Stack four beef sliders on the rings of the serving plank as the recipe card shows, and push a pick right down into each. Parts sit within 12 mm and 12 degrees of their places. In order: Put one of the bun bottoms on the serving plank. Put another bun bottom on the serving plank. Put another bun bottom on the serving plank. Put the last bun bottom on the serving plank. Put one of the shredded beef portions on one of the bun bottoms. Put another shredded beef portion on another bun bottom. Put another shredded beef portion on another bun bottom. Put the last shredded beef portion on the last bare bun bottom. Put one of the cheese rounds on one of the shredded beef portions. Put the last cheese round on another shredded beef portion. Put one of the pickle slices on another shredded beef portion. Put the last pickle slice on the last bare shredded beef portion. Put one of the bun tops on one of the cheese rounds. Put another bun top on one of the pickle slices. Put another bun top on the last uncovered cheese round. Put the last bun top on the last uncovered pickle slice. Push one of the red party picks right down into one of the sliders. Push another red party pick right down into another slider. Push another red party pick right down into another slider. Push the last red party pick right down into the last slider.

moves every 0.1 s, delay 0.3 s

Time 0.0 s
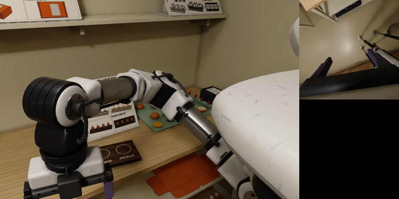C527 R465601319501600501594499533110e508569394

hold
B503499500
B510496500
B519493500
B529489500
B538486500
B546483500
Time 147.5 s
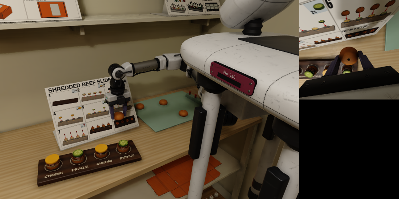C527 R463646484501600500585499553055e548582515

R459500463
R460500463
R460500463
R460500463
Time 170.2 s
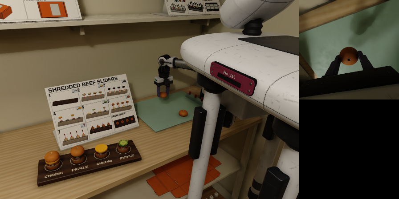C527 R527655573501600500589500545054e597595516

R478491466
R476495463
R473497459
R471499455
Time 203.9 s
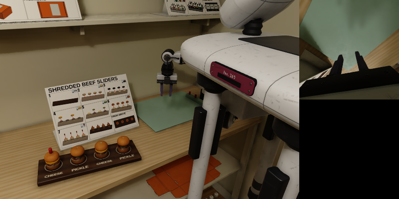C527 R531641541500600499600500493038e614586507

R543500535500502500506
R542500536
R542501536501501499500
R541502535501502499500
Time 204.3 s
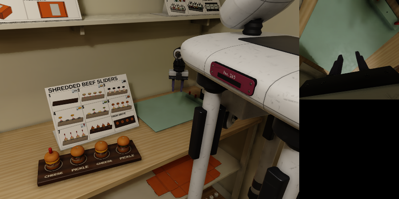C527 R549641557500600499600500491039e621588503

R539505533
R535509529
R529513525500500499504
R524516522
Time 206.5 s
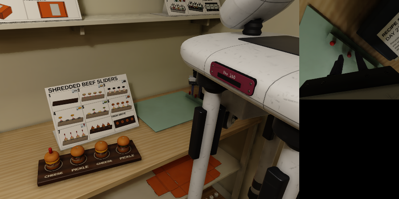C527 R584663589500600500599500487036e620602506

hold
hold
R500500500500500500473
hold
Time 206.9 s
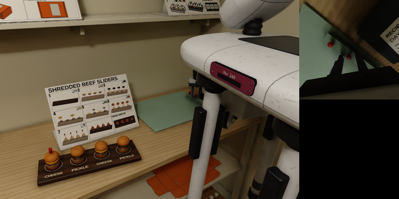C527 R585665589500600500599500487036e620604506

hold
hold
hold
hold
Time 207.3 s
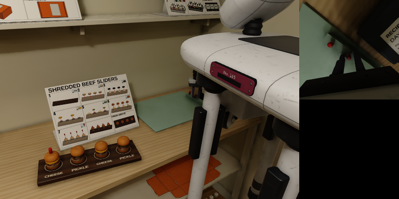C527 R585666589500600500599500487020e620604506

hold
R500500500500500500497
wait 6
R499494500
R499486501
R499475500
R499467499
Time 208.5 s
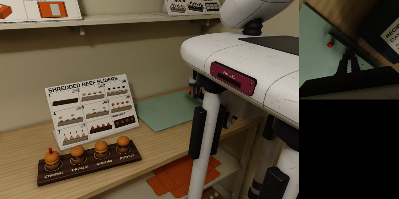C527 R585665589500600500599500487011e620604506

R496466497
R493469493
R488473489
R484477485
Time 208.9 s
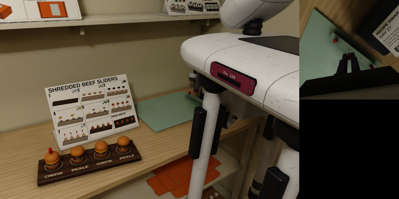C527 R584654589500600500599500487011e619598506

R479481481500499500500
R475485478
R471489474499499500500
R467493470499499500500
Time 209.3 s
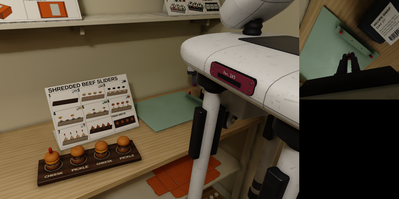C527 R578642583500600500599500487011e620592504

R463496467500499500500
R461498465500498500500
R460500464
R460501463499498501500
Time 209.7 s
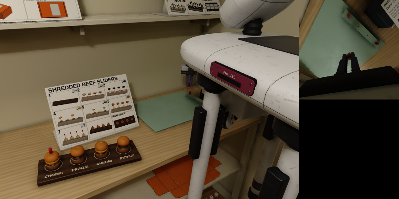C527 R565638571501600500599499489011e622588502

R460501463499498501500
R459500463
R459499463499498500500
R459500463
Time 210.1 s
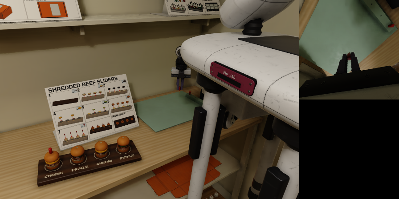C527 R548638554501600500600499492011e622586502

R459501463500498501500
R460500463
R460500463499498500500
R459500463
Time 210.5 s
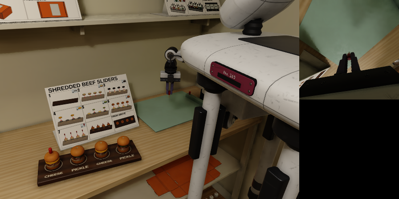C527 R531638537501600500600499494011e616584505

R459500463500499500500
R460500463500498501500e466490511
R460500463
R460500463499498500500
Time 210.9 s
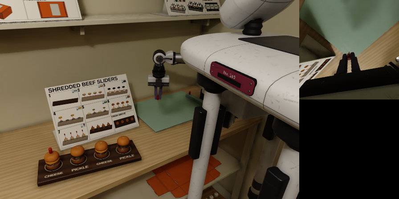C527 R514638521501600500600499496011e605581510

R459500463499498500500
R459500463
R460500463500499501500e453510509
R460500463500498501500e451514507
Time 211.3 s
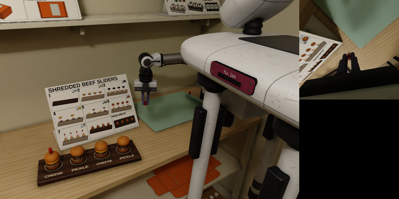C527 R496638504501600500600499499011e588577514

R460501463
R460500463500498500500
R460499463500498500500
R460500463500498500500
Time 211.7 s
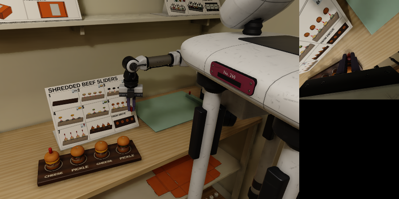C527 R479638487501600500600499501011e567579517

R460501463
R460500463500498501500
R460499463
R460500463499499501500
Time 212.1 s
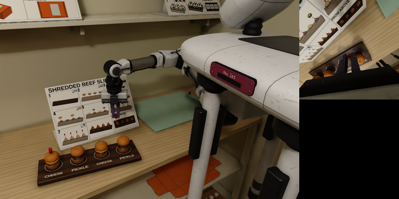C527 R462638470501600500600499504011e544578513

R460501463499499501500
R460503464500499500500
R462505465500499500500
R465507468500499501500
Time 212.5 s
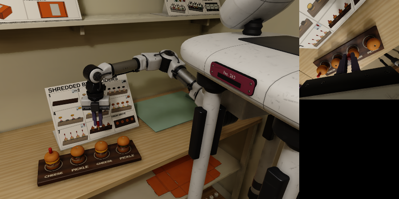C527 R445638453501600500600499506011e523578503

R474510477
R485511486
R493507494
hold
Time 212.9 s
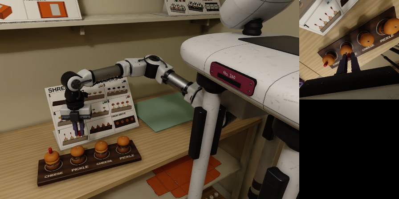C527 R429641438501600500600499507011e505581490

R500501501
hold
hold
hold
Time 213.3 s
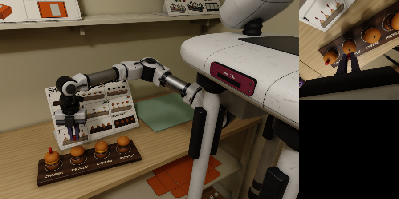C527 R427643436500600500600500507011e501583486

R501501500
R502503499
R501505499
R500505500
R500505500
R500506500
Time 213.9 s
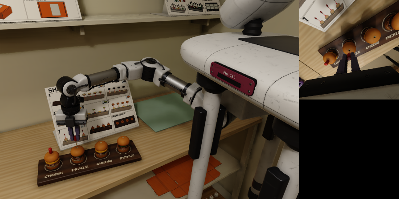C527 R427644436500600500600500507011e502584486

R500506500
R500505500
R500505500
R500506500
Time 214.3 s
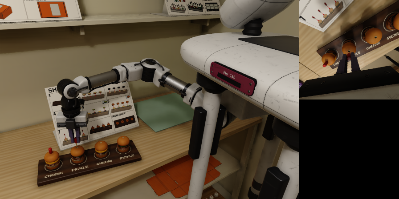C527 R427646436500600500600500507011e502585487

R500506500
R500505500
R500505500
R500505500
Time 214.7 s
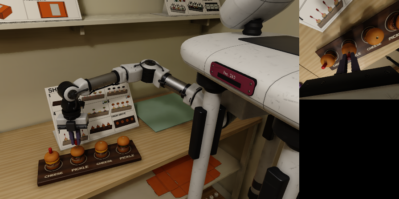C527 R427649436500600500600500507011e501586487

R500506500
R500505500
R500503500
R500503500
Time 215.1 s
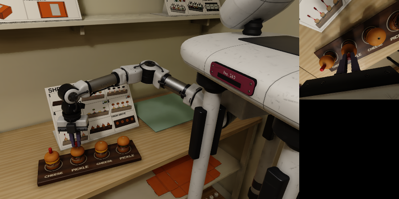C527 R427651436500600500600500507011e501587487

R500503500
hold
hold
R500500500
hold
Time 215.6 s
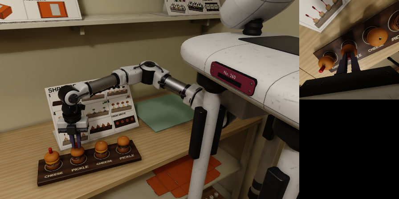C527 R427652436500600500600500507011e501588487

hold
hold
R500501500500500500517
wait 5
R500497500
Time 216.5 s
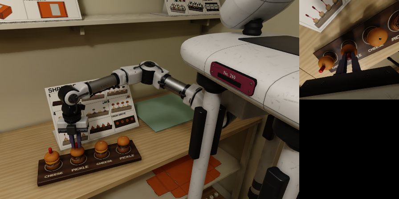C527 R427653436500600500600500507021e501588487

R500490501
R504483503
R510480507
R518481512
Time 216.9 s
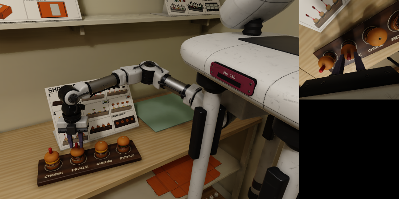C527 R427652436500600500600500507028e501587487

R526484518
R533488523
R539492528
R543495531500500499504
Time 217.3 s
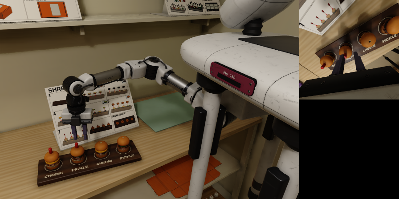C527 R433644440500600500600500507028e506583490

R545498531
R545500531
R546501532
R546500532500500500505
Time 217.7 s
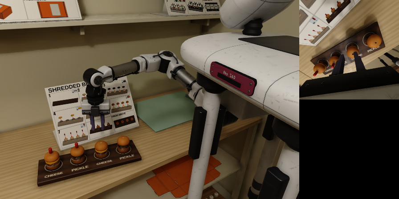C527 R450640453500600500600500507028e522579503

R545500532
R545500532500500499497
R546501532
R546501532
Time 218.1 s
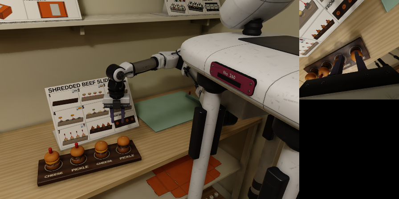C527 R469640467499600500600501507033e544579513

R545500532
R545500532
R545500532
R545500532
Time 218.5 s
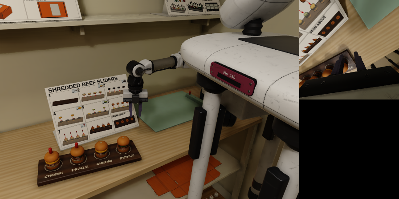C527 R489640482500600500600500507030e569580517

R545500532500500500505
R546500532
R546500532
R545500532501500499503
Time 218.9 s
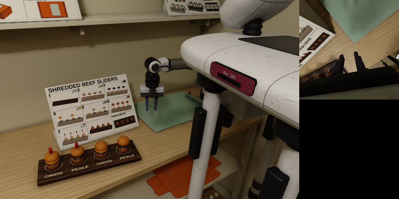C527 R508640496500600500600500507030e594584515

R545500532
R545500531
R545500532
R545500532
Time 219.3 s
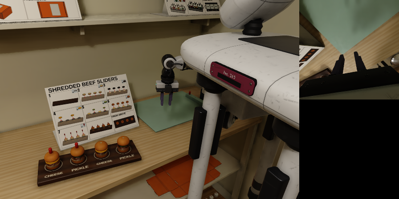C527 R528640511500600500600500507030e616589507

R546500532
R545500532
R545500531
R546500531500500499504
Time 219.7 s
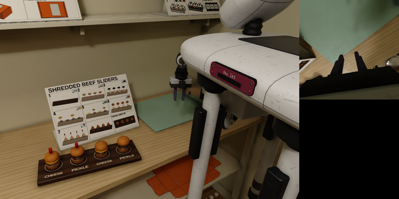C527 R547640525500600500600500507033e630594496

R546500532
R545501531
R543502530
R541503529501500500505
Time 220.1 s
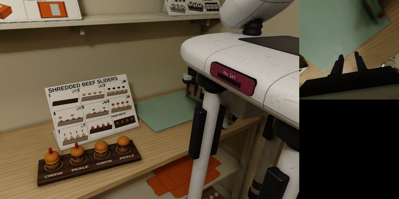C527 R567640540500600499600500507033e639596488

R538506527
R534510524501500499497
R529514521
R524519518
